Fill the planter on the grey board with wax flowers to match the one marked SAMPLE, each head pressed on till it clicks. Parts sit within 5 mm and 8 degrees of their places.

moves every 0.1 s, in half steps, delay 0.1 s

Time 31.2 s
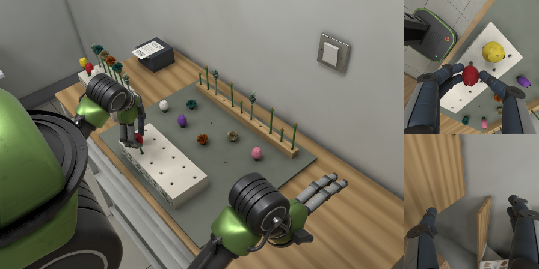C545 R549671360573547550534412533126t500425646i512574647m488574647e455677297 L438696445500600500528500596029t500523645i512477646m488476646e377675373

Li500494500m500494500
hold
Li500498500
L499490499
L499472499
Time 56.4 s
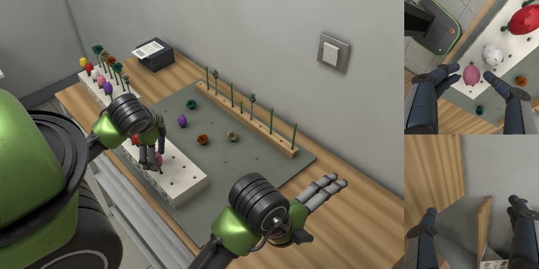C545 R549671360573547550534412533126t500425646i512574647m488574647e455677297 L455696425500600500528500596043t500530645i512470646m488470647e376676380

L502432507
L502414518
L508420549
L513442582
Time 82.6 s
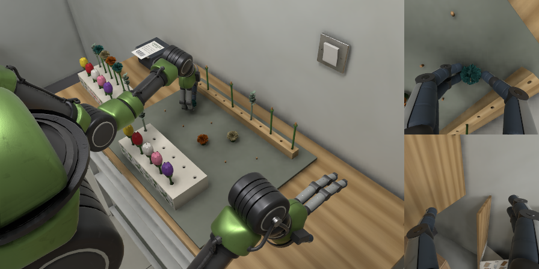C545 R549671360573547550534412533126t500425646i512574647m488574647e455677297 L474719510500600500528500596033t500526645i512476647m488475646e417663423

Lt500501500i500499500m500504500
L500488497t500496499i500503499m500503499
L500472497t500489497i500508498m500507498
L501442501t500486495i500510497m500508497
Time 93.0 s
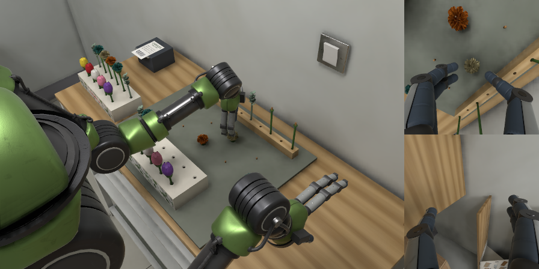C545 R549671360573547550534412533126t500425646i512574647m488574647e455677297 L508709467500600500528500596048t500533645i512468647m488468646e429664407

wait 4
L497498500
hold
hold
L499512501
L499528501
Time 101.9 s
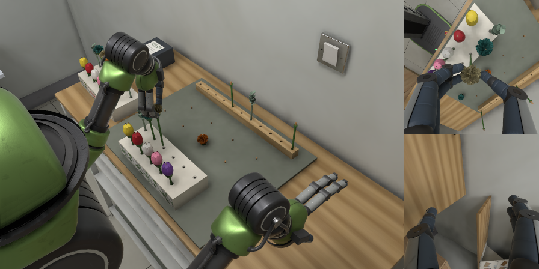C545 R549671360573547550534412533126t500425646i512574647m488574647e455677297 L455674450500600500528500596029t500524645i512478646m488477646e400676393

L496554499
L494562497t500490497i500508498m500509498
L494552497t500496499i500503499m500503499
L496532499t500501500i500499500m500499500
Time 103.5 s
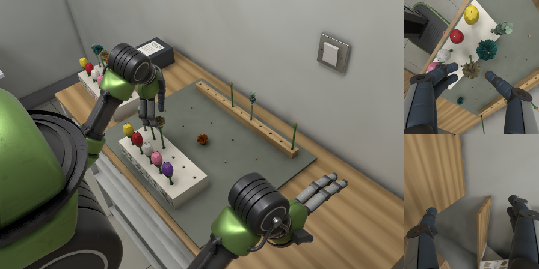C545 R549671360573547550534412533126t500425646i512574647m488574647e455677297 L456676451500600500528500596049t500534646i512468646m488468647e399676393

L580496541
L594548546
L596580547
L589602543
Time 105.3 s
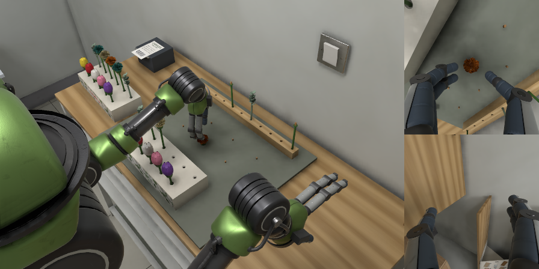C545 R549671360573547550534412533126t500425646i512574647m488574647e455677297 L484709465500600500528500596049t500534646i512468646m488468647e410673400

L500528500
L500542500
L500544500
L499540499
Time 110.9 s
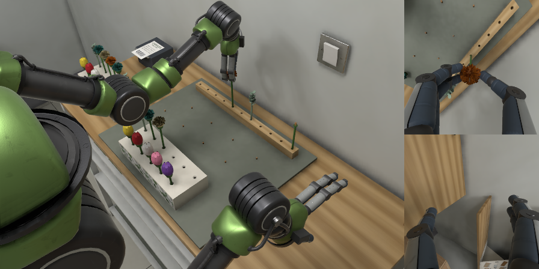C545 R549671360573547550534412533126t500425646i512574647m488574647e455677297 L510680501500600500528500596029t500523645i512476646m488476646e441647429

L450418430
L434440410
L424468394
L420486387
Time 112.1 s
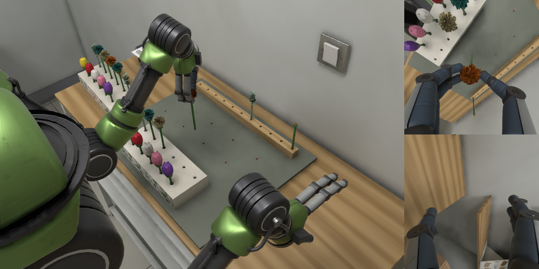C545 R549671360573547550534412533126t500425646i512574647m488574647e455677297 L477668454501600501528499596029t500523645i512476646m488476646e416671401

L434506412
L452504435
L469502460
hold
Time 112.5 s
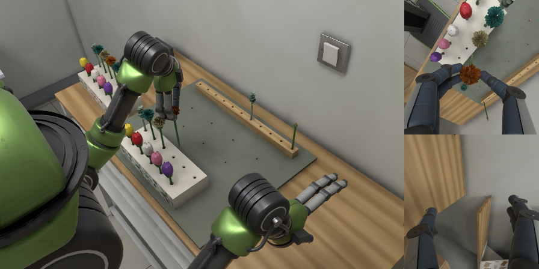C545 R549671360573547550534412533126t500425646i512574647m488574647e455677297 L467669441500600501528499596029t500523645i512476646m488476646e408674394

hold
hold
hold
hold
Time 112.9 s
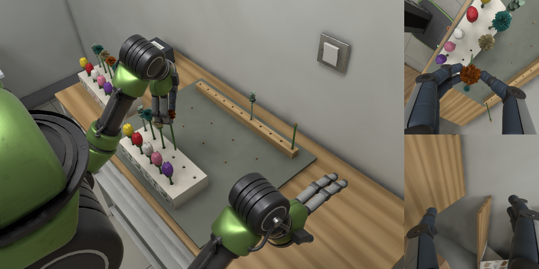C545 R549671360573547550534412533126t500425646i512574647m488574647e455677297 L466669439500600500528500596029t500523645i512476646m488476646e407674394

L489510495
L481520493
L480528495
L486530497
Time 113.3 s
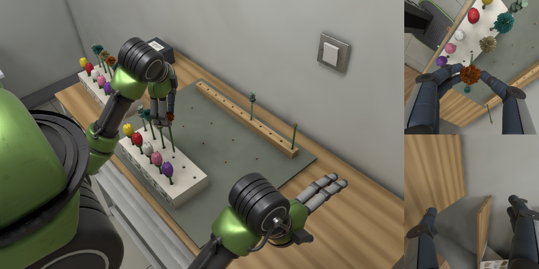C545 R549671360573547550534412533126t500425646i512574647m488574647e455677297 L464671439500600500528500596029t500523645i512476646m488476646e404675393

L493534499
L496542499
L497554503
L496562504t500490497i500509498m500510497
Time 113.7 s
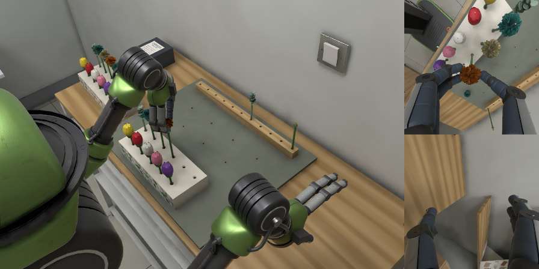C545 R549671360573547550534412533126t500425646i512574647m488574647e455677297 L463678439500600500528500596029t500523645i512477646m488476646e399676390

L494552506t500496499i500503499m500503499
L497532503t500501500i500499500m500499500
L497514500t500502500i500498500m500498500
Lt500503500i500497500m500497500
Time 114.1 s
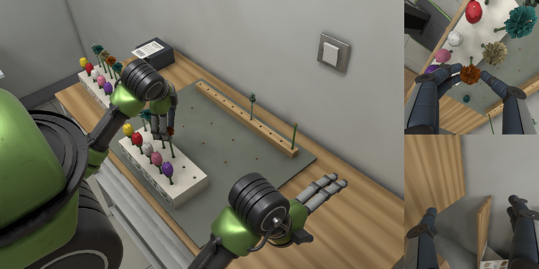C545 R549671360573547550534412533126t500425646i512574647m488574647e455677297 L463685440500600500528500596033t500525645i512475646m488475646e395676388

Lt500504500i500496500m500496500
Lt500508500i500493500m500493500
Li500495500m500495500
hold
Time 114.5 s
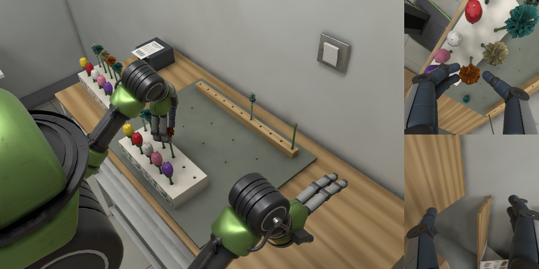C545 R549671360573547550534412533126t500425646i512574647m488574647e455677297 L463685439500600500528500596045t500531645i512469646m488469646e395676388

hold
L497482500
L500462500
L511434497
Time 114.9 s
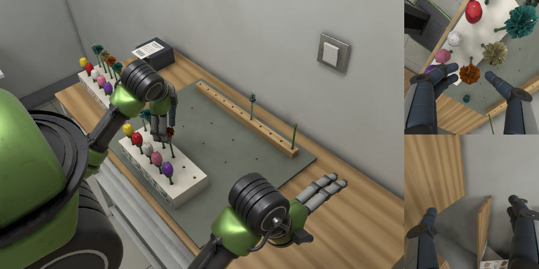C545 R549671360573547550534412533126t500425646i512574647m488574647e455677297 L463683439500600500528500596048t500533645i512468646m488468646e396676389

L528420491
L559440479
L588476468
L607516464
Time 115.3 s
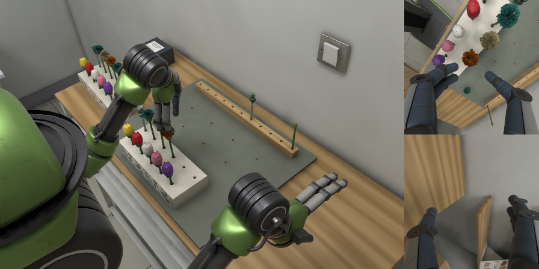C545 R549671360573547550534412533126t500425646i512574647m488574647e455677297 L471673437500600500528500596048t500533645i512468646m488468646e407674393

L614542462
L612558463
L611566462
L609570464
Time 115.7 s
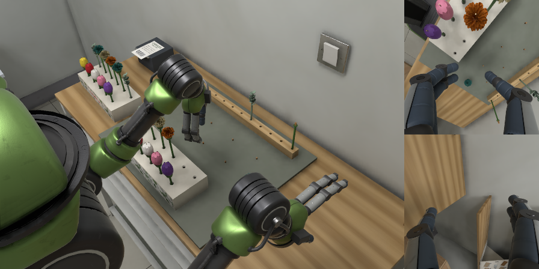C545 R549671360573547550534412533126t500425646i512574647m488574647e455677297 L489681431499600500527500596048t500533645i512468646m488468646e415672393

L609572464
L608576465
L604578466
L594586468
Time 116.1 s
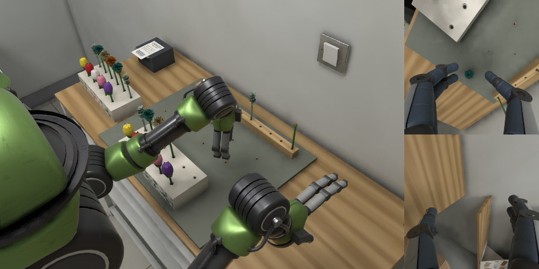C545 R549671360573547550534412533126t500425646i512574647m488574647e455677297 L507693426499600500528500596048t500533645i512468646m488468646e424669392

L579588473
L555580480
L532564489
L513542495
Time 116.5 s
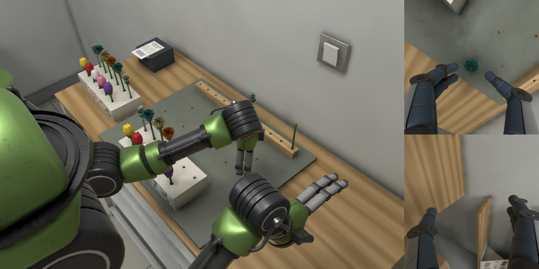C545 R549671360573547550534412533126t500425646i512574647m488574647e455677297 L518706422499600500528500596048t500533645i512468646m488468646e430667391

hold
hold
hold
hold
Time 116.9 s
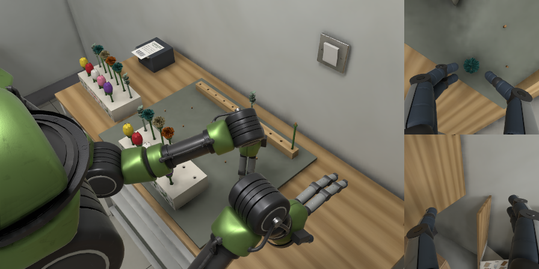C545 R549671360573547550534412533126t500425646i512574647m488574647e455677297 L519709422500600500528500596048t500533645i512468646m488468646e429667391

hold
L500514500
L501528501
L499540501
L499544501
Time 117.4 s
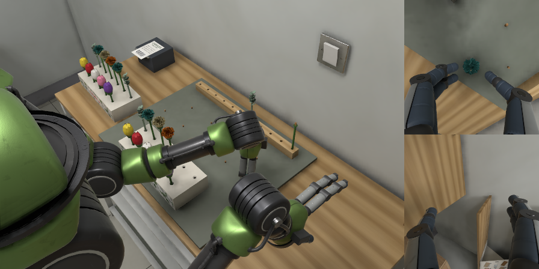C545 R549671360573547550534412533126t500425646i512574647m488574647e455677297 L519713422500600500528500596048t500533645i512468646m488468646e429667391

L497540500
L497532500t500496500i500503500m500504500
L497522500t500495500i500504500
L497514500t500495500m500505500
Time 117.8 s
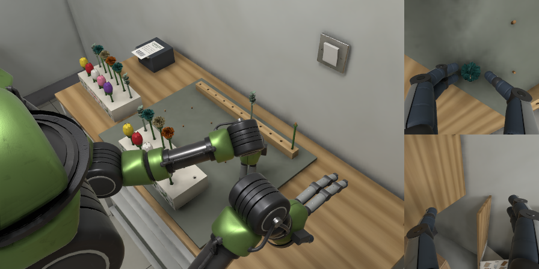C545 R549671360573547550534412533126t500425646i512574647m488574647e455677297 L519718422500600500528500596043t500531645i512470646m488470646e429667391

Lt500495500i500504500m500505500
Lt500495500i500504500m500504500
Lt500495500i500504500m500504500
Lt500495500i500504500m500504500
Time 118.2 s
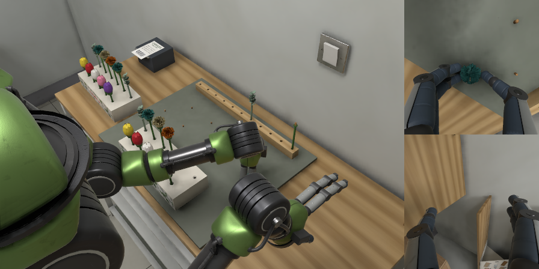C545 R549671360573547550534412533126t500425646i512574647m488574647e455677297 L519719422500600500528500596034t500525646i512474646m488475646e429667391

Lt500501500i500504500m500504500
Lt500497499i500501500m500502500
Lt500491497i500505499m500506499
Lt500484494i500508497m500509497
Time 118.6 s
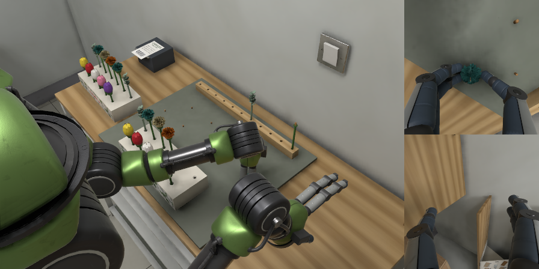C545 R549671360573547550534412533126t500425646i512574647m488574647e455677297 L519719422500600500528500596032t500525645i512476646m488476647e429667391

L497490500t500484495i500510497m500511497
L500472500i500511497m500512496
L512448508i500512497
L532424525
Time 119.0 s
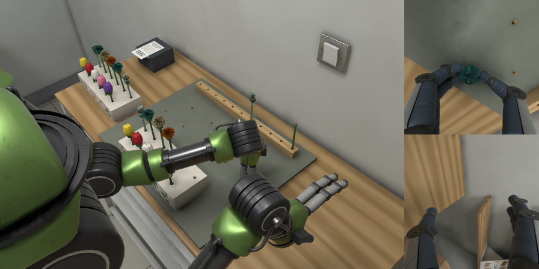C545 R549671360573547550534412533126t500425646i512574647m488574647e455677297 L519716423500600500528500596029t500522645i512476646m488476647e429667391

L552410541
L566402552
L573400556
L576400559
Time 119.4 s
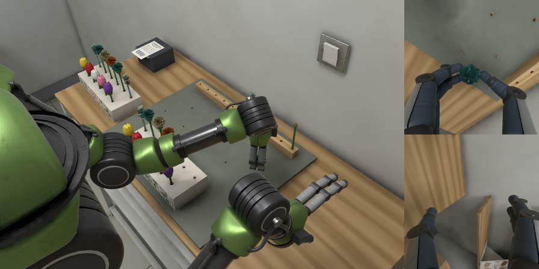C545 R549671360573547550534412533126t500425646i512574647m488574647e455677297 L529702430500600500528500596029t500522645i512476646m488476646e441660395

L578400560
L578402560
L576402562
L575406561
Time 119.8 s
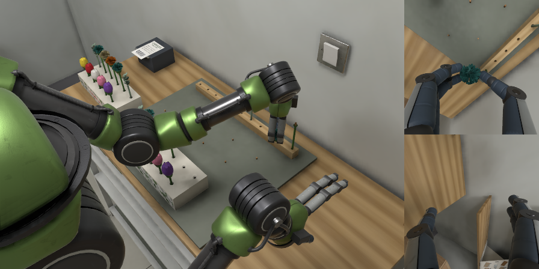C545 R549671360573547550534412533126t500425646i512574647m488574647e455677297 L542686440499600500528500596029t500522645i512476646m488476646e455647401

L566416552
L552432541
L533454526
L514474514
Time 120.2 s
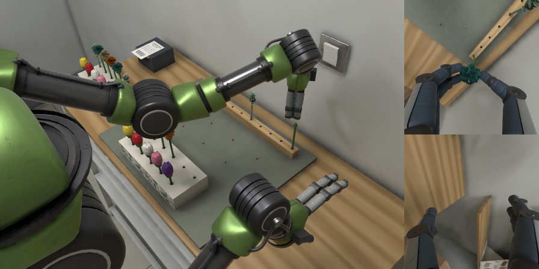C545 R549671360573547550534412533126t500425646i512574647m488574647e455677297 L552675447499600500528500596029t500522645i512476646m488476646e465633406

hold
L499494501
hold
hold
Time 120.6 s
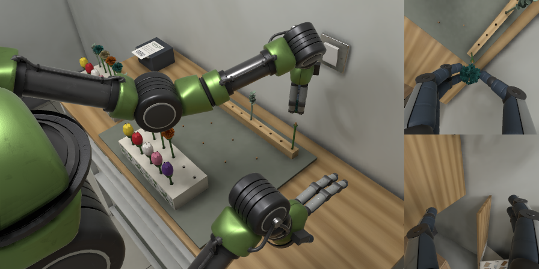C545 R549671360573547550534412533126t500425646i512574647m488574647e455677297 L553674448500600500528500596029t500522645i512476646m488476646e465631407

hold
L497498500
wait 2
L499512504
L502526507
L502540507
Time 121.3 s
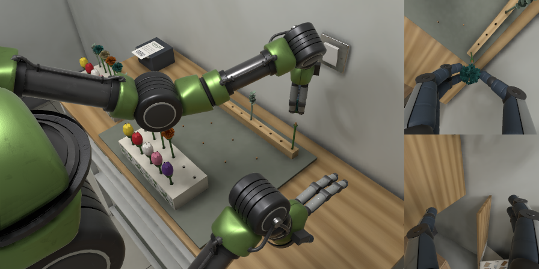C545 R549671360573547550534412533126t500425646i512574647m488574647e455677297 L553675448500600500528500596029t500522645i512476646m488476646e466631407

L500548503
L497546500
L496542499
L496534499
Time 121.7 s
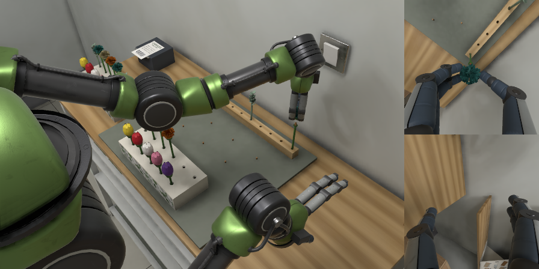C545 R549671360573547550534412533126t500425646i512574647m488574647e455677297 L553683449500600500528500596029t500522645i512476646m488476646e465632407

L496530499
L496530499
L494528497
L494520497
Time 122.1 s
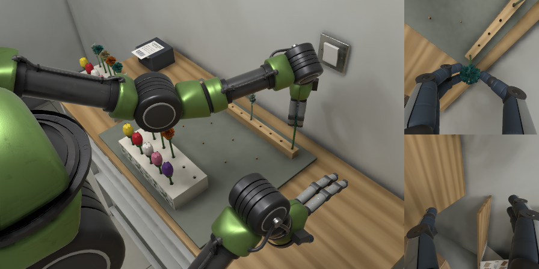C545 R549671360573547550534412533126t500425646i512574647m488574647e455677297 L553688448500600500528500596029t500522645i512476646m488476646e465632407

L494510497t500487497m500513496
hold
hold
hold
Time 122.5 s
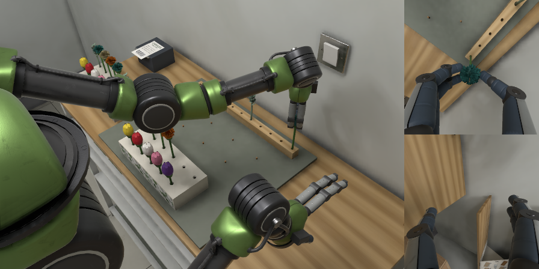C545 R549671359573547550534412533126t500425646i512574647m488574647e455677297 L553688448500600500528500596029t500523645i512476646m488476646e465632407

hold
L494488500
L494468500
L493442499
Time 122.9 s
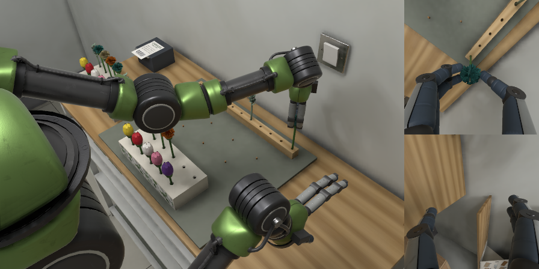C545 R549671360573547550534412533126t500425646i512574647m488574647e455677297 L553687448500600500528500596029t500523646i512477646m488477646e465633407

L486420497
L456416488
L420422479
L389440474
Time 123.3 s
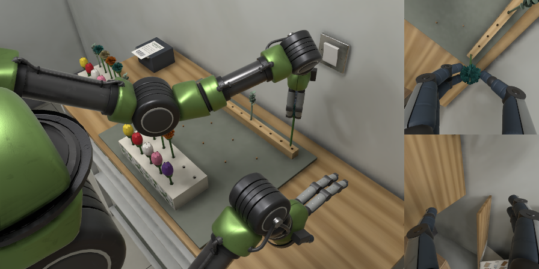C545 R549671360573547550534412533126t500425646i512574647m488574647e455677297 L548675447500600500528500596029t500523646i512477646m488477646e461638406

L371458470
L362474468
L358484467
L358488467
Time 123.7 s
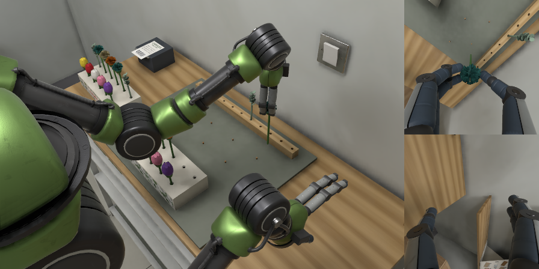C545 R549671360573547550534412533126t500425646i512574647m488574647e455677297 L528670442501600500528499596029t500523646i512477646m488477646e448653402

L358490467
L358490467
L358490467
L359490465
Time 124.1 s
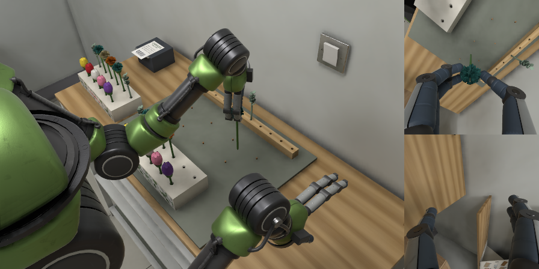C545 R549671360573547550534412533126t500425646i512574647m488574647e455677297 L505668437501600500528499596029t500523646i512477646m488477646e434664399

L359492465
L363494466
L369498469
L395506474
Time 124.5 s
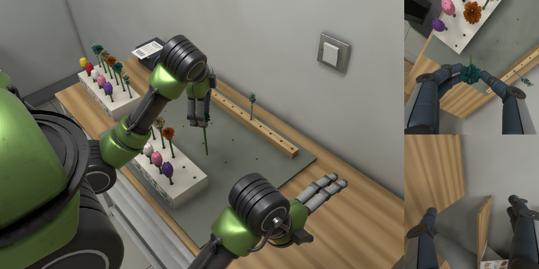C545 R549671360573547550534412533126t500425646i512574647m488574647e455677297 L484667431501600500528499596029t500523646i512477646m488477646e419671395

L422512481
L453512488
hold
hold
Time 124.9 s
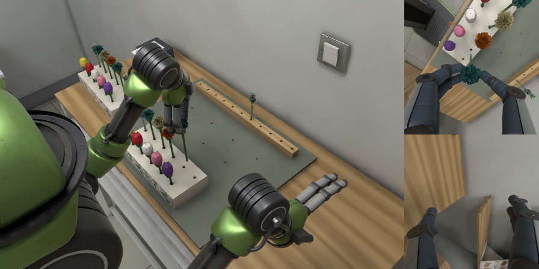C545 R549671360573547550534412533126t500425646i512574647m488574647e455677297 L474669429500600500528500596029t500523646i512477646m488477646e411674392

hold
hold
hold
L489508503
L482518505
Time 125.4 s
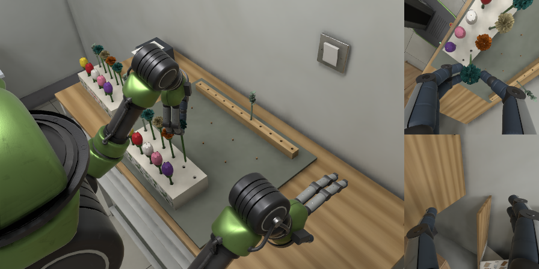C545 R549671360573547550534412533126t500425646i512574647m488574647e455677297 L474669429500600500528500596029t500523646i512477646m488477646e411674392

L482528505
L487530502
L492536500
L496542499
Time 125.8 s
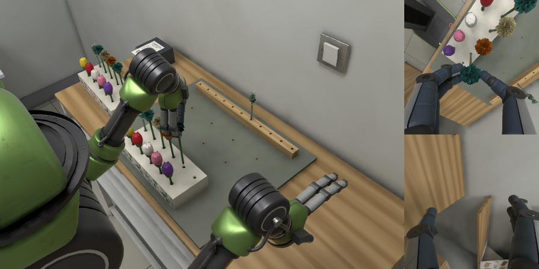C545 R549671360573547550534412533126t500425646i512574647m488574647e455677297 L472673430500600500528500596029t500523646i512477646m488477646e406675391

L496556499
L497562497t500489497i500508498m500509498
L496552496t500496499i500503499m500503499
L497532497t500501500i500499500m500499500
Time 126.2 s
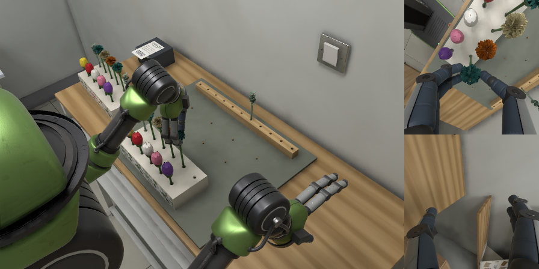C545 R549671360573547550534412533126t500425646i512574647m488574647e455677297 L471682430500600500527500596030t500523646i512477646m488476646e400676388

Lt500502500i500498500m500498500
Lt500503500i500497500m500497500
Lt500504500i500496500m500496500
Lt500509500i500493500m500492500
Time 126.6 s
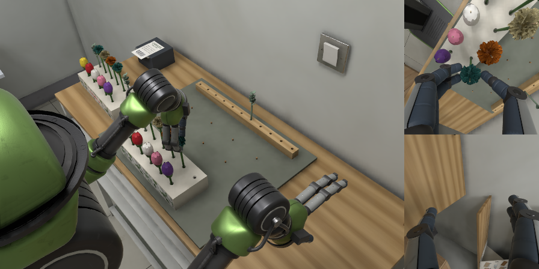C545 R549671360573547550534412533126t500425646i512574647m488574647e455677297 L471685430500600500528500596035t500526646i512474646m488474646e398676388

Lt500507500i500495500m500495500
Li500496500
hold
hold
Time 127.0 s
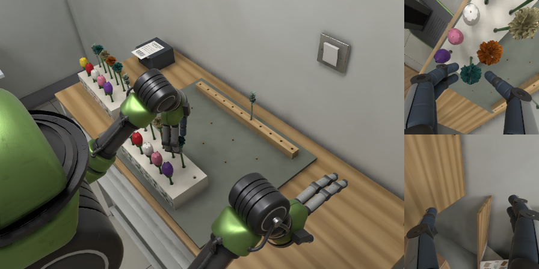C545 R549671360573547550534412533126t500425646i512574647m488574647e455677297 L471685430500600500528500596048t500533646i512468646m488468646e398676388

hold
L499480499
L500456500t500495499i500504500m500504500
L507424507
